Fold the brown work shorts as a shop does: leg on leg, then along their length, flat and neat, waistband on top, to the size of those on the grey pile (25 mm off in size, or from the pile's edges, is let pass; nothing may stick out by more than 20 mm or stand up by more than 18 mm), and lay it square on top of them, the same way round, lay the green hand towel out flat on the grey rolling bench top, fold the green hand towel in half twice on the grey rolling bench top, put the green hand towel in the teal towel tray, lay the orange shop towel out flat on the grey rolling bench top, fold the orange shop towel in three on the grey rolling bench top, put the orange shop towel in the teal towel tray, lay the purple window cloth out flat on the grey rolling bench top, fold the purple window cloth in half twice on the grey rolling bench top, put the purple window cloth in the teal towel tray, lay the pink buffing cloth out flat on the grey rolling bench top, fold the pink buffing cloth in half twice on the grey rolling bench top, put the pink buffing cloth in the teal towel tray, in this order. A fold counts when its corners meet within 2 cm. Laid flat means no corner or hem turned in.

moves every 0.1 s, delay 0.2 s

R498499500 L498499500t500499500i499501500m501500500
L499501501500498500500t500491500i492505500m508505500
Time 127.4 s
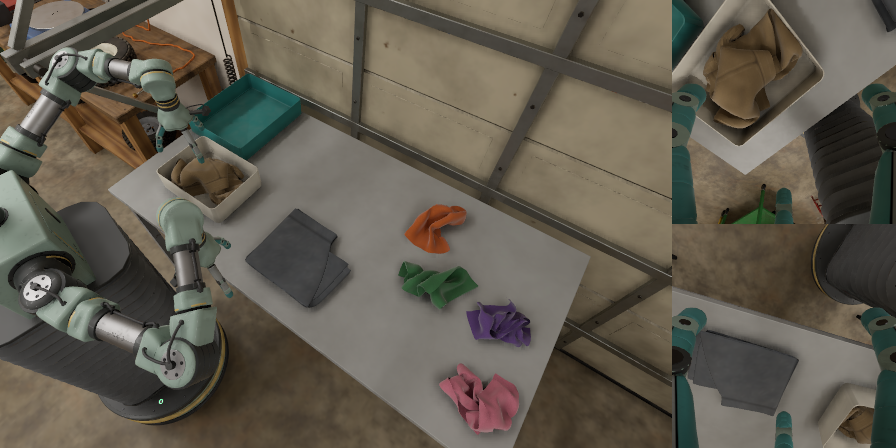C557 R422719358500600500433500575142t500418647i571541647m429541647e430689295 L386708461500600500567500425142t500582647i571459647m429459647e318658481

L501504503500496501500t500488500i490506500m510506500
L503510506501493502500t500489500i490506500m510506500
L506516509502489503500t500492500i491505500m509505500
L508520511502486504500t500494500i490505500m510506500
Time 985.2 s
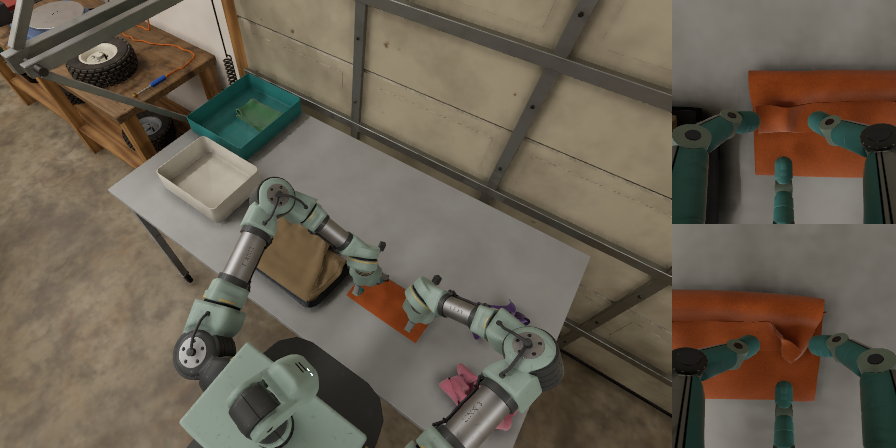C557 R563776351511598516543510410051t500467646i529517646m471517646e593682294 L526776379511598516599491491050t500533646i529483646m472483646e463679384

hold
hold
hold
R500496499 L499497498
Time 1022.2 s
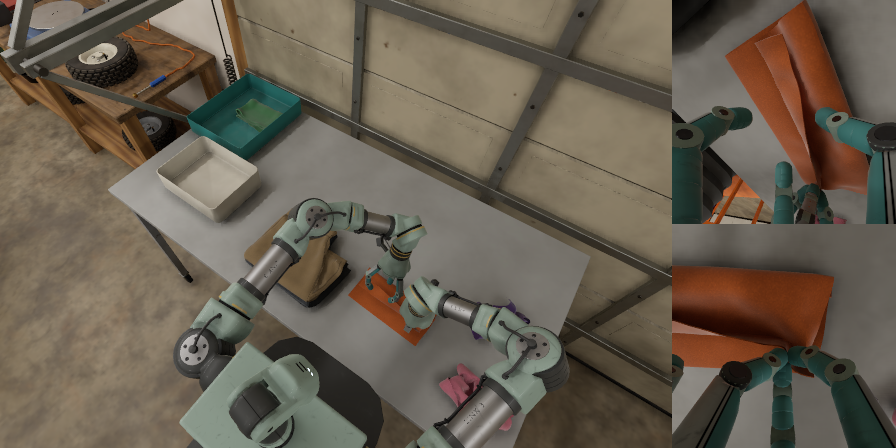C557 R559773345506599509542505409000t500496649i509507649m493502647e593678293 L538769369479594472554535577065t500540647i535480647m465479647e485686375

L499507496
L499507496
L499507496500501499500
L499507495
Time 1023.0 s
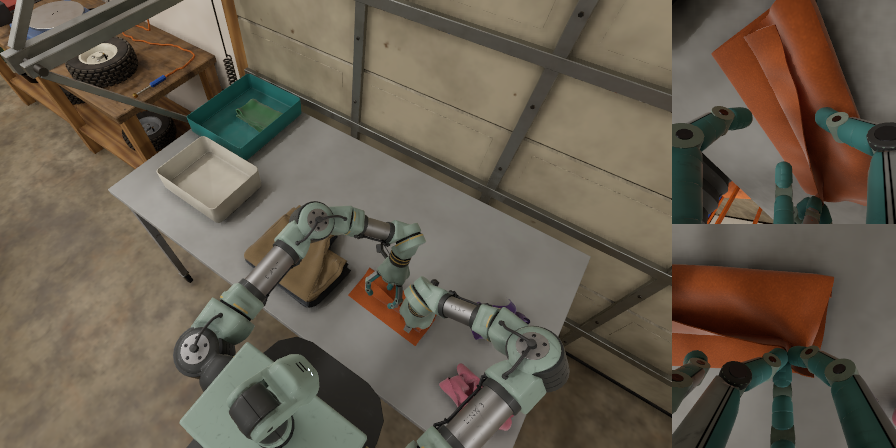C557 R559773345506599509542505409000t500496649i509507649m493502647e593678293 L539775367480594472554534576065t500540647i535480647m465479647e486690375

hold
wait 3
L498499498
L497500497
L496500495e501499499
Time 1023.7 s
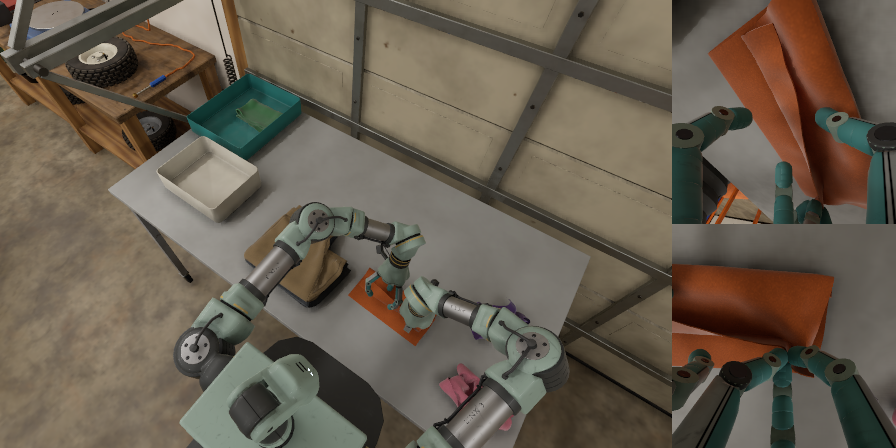C557 R559773345506599509542505409000t500496649i509507649m493502647e593678293 L539775366480594472554534576065t500540647i535480647m465479647e486691375

L494500494
L493500492
L492501492
L491500492
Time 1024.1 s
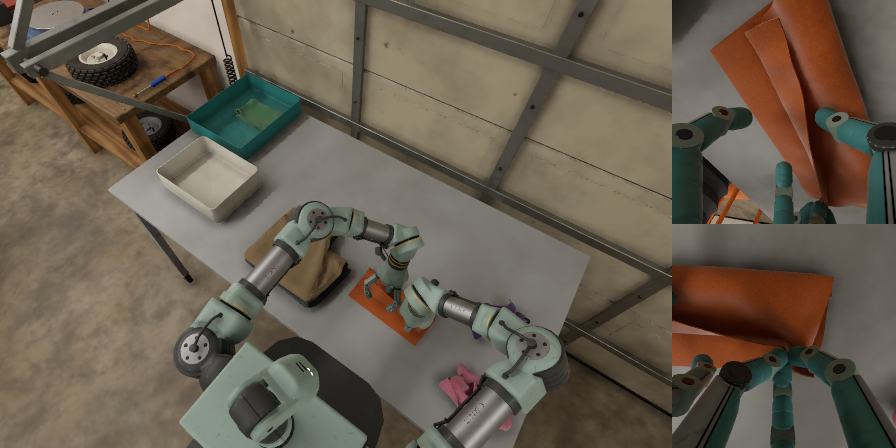C557 R559773345506599509542505409000t500496649i509507649m493502647e593678293 L537776365480594472555534576065t500540647i535480647m465479647e485689375

L491500493
L490499495
L489498498
L489498500
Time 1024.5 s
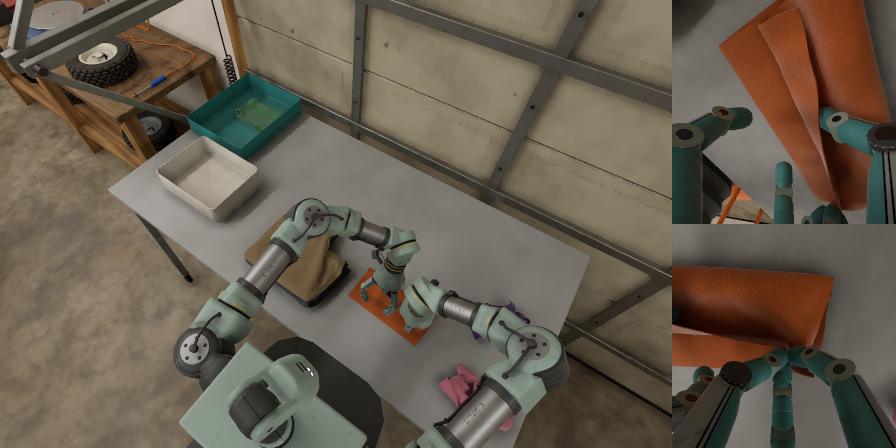C557 R559773345506599509542505409000t500496649i509507649m493502647e593678293 L534776362480594472555534576065t500540647i535480647m465479647e483689377

L489499500
L489499500
L489499500
L490498501
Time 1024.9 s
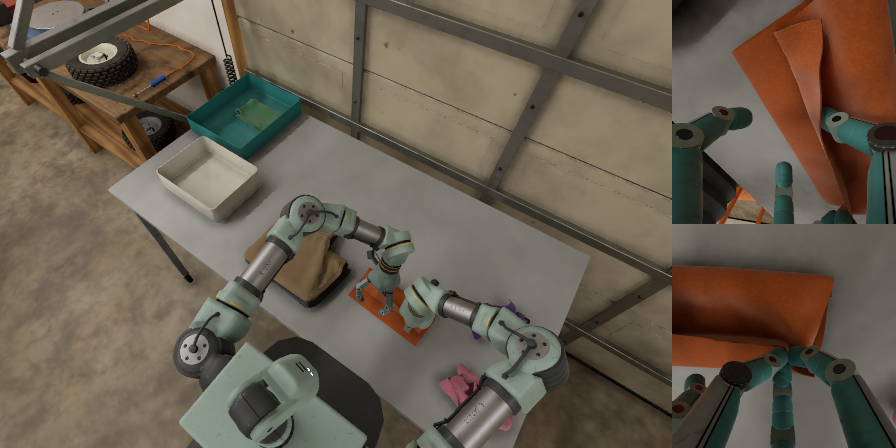C557 R559773345506599509542505409000t500496649i509507649m493502647e593678293 L531776362480594472554534576065t500540647i535480647m465479647e480688379

L490498502
L490498503
L489498503
L489498502
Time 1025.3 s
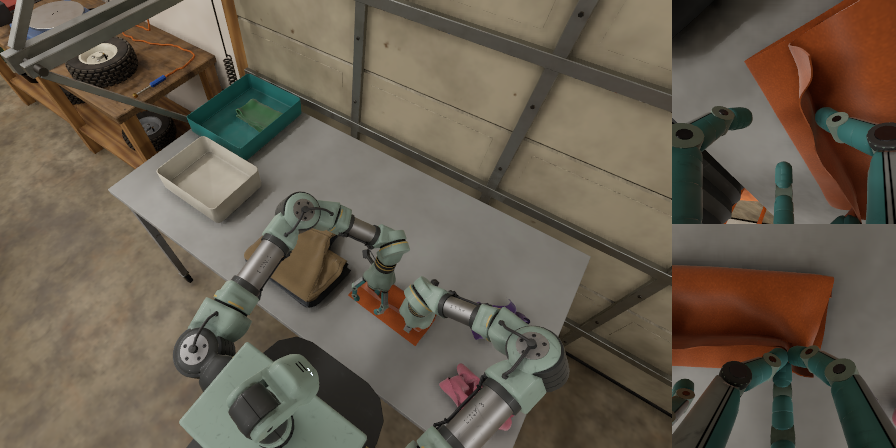C557 R559773345506599509542505409000t500496649i509507649m493502647e593678293 L527776363480594472554534577065t500540647i535480647m465479647e477687380

L489498502
L489498500
L488498499
L488497498
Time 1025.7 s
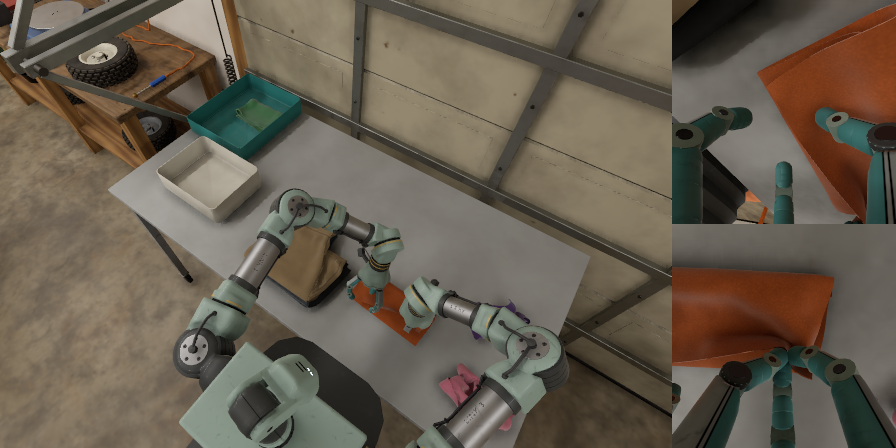C557 R559773345506599509542505409000t500496649i509507649m493502647e593678293 L524776364480594472554534577065t500540647i535480647m465479647e473686382

L489497497
L491497497
L491497497
L493497497
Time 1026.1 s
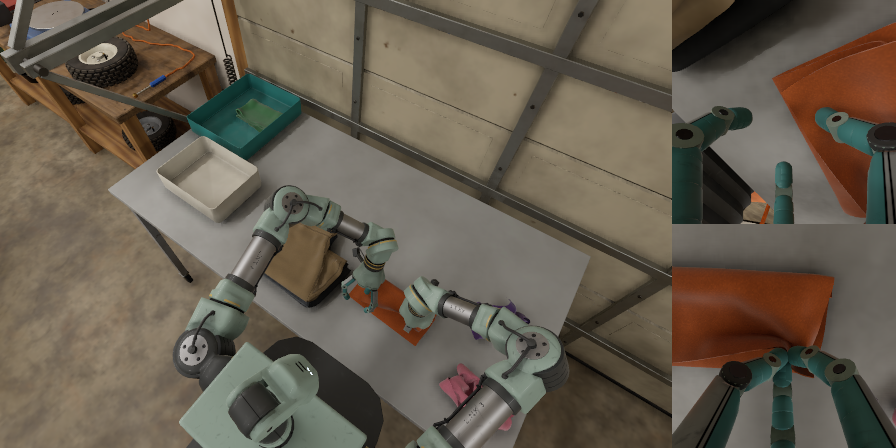C557 R559773345506599509542505409000t500496649i509507649m493502647e593678293 L520775364480594472554534577065t500540647i535480647m465479647e470685383

L495497497
hold
hold
hold
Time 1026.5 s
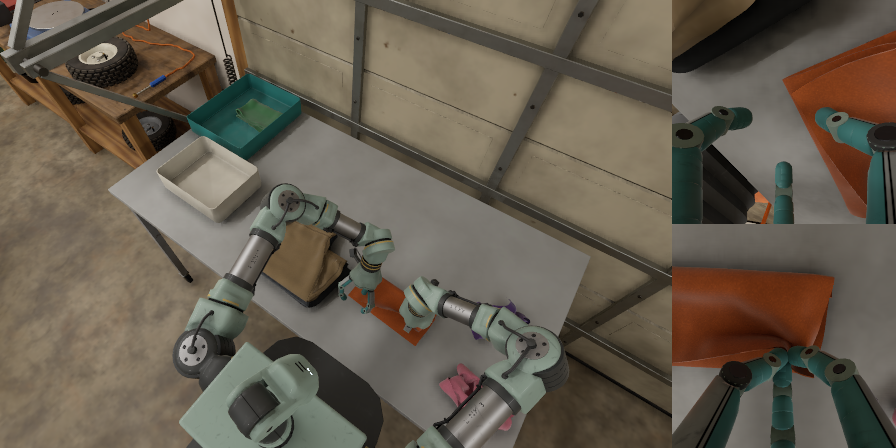C557 R559773345507599509542505409000t500496649i509507649m493502647e593678293 L518775363480594472554534577065t500540647i535480647m465479647e469684383

R499500498
R498501498501500500500
R498502497501500499500
R497503496502500499500
R496504496502500498500
R494505495502500499500
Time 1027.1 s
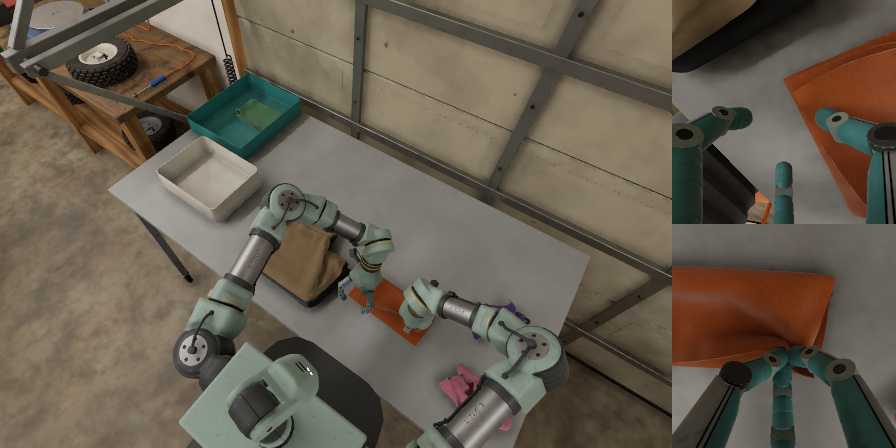C557 R558774344507599510542506409000t500496649i509507649m493502647e593678293 L518775363480594472554534576065t500540647i535480647m465479647e469684383

R495505496502500498500
R495506495502500499500
R496506495502500499500
R496506495502500499500
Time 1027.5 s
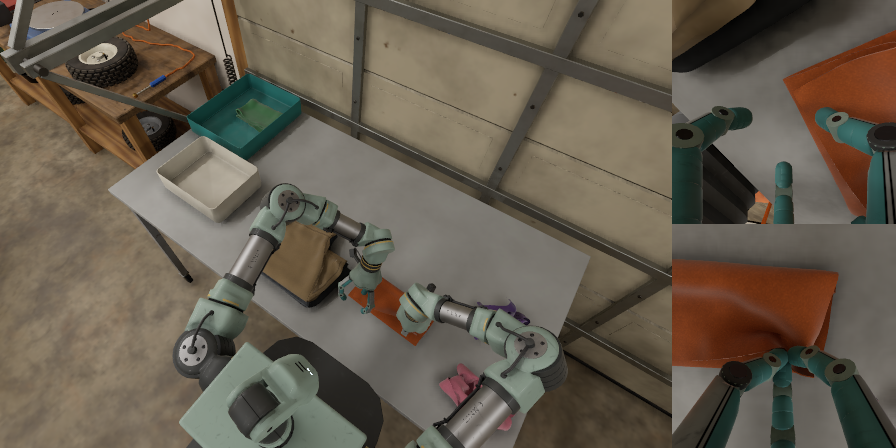C557 R557776343509599512542507410000t500496649i509507649m493502647e593679294 L518775363480594472554534576065t500540647i535480647m465479647e469684383

R497505495
R497505496
R498504496
R498503497
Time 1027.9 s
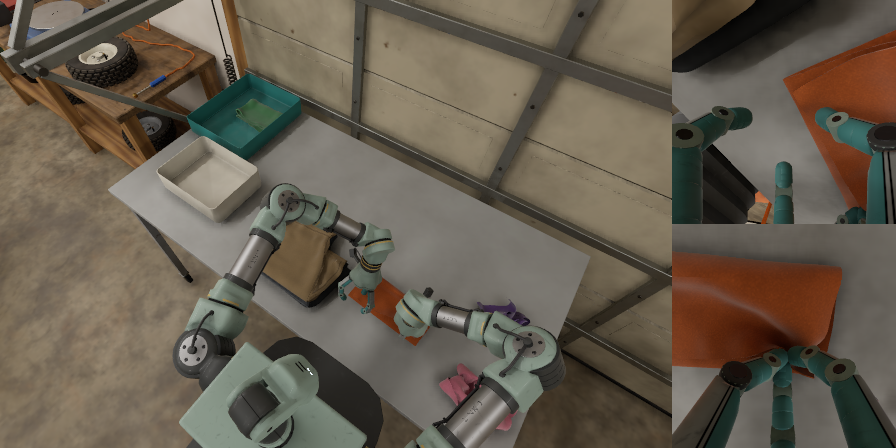C557 R556778342510599514542509410000t500496649i509507649m493502647e593681294 L518775363480594472554534576065t500540647i535480647m465479647e469684383

hold
hold
hold
hold
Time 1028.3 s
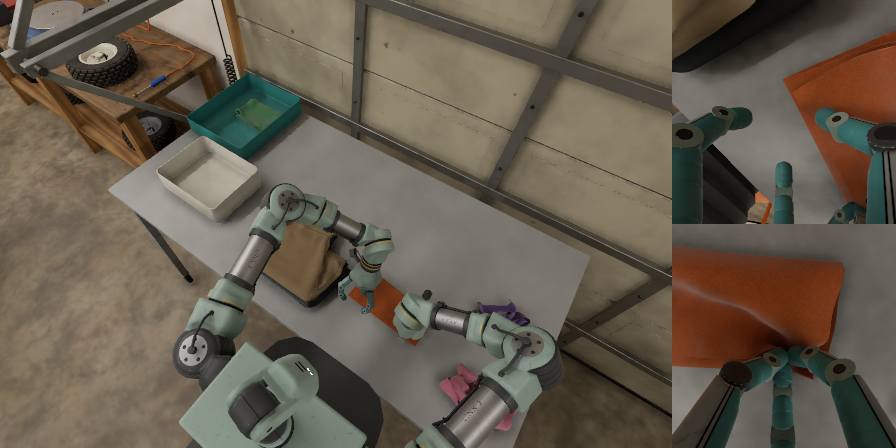C557 R556780341510598514542509410000t500496649i509507649m493502647e593682294 L518775363480594472554534576065t500540647i535480647m465479647e469684383

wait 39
R500498500
R501498501 L499498498
R502498502
R502499502499500501500 L500498497
R502499503498500502500 L500500497501499500500
R502500503497500502500 L500501496
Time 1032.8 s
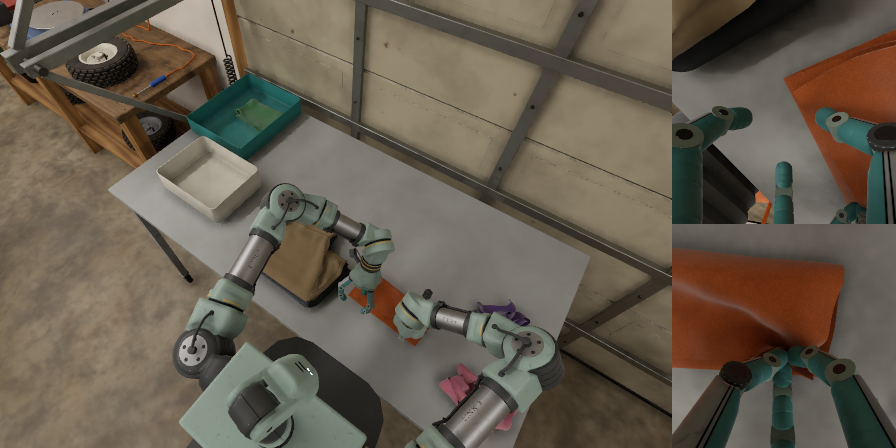C557 R556779342510599514542509410000t500496649i509507649m493502647e593682294 L518775363480594472554534576065t500540647i535480647m465479647e469684383

R501501503497500502500 L499502497
R500503502497500501500 L498503497
R499503500498500501500 L498503498
hold
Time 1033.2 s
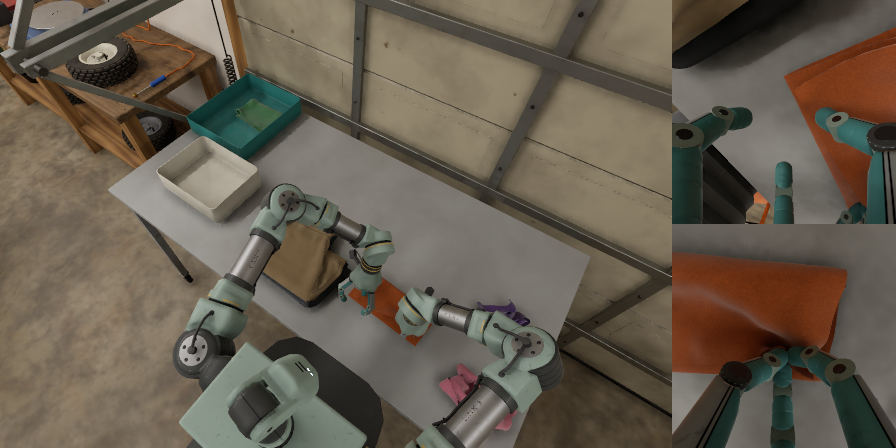C557 R557780343508599511542507410000t500496649i509507649m493502647e593682294 L518775362480594473554534577065t500540647i535480647m465479647e469684383

R500501499 L499501499
hold
hold
hold
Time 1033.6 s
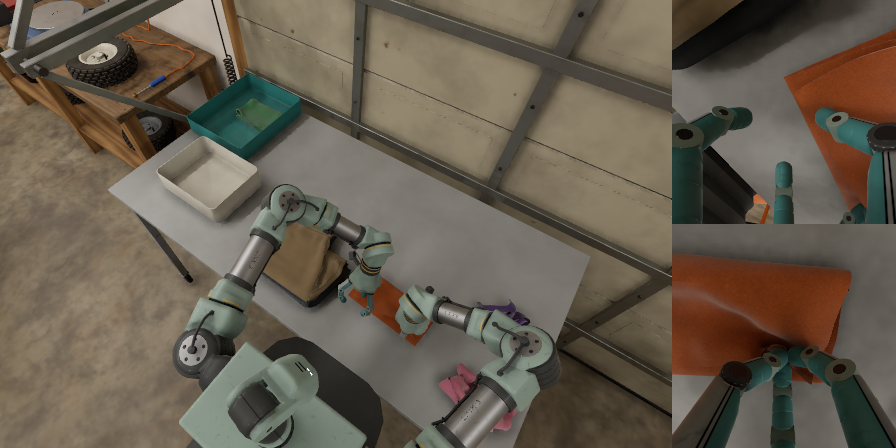C557 R557781343507599509542506409000t500496649i509507649m493502647e593683295 L518776362480594473554534577065t500540647i535480647m465479647e469685383

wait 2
L499498499
L498498500
L497498501
L496499501
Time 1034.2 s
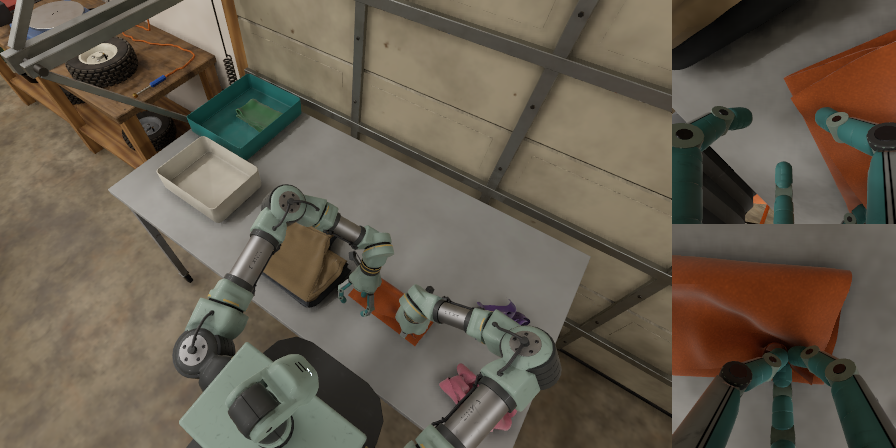C557 R557781343507599509542506409000t500496649i509507649m493502647e593683295 L518776362480594473554534577065t500540647i535480647m465479647e469685383

L496499502499500500500
L496500502
L496500503
L496500503
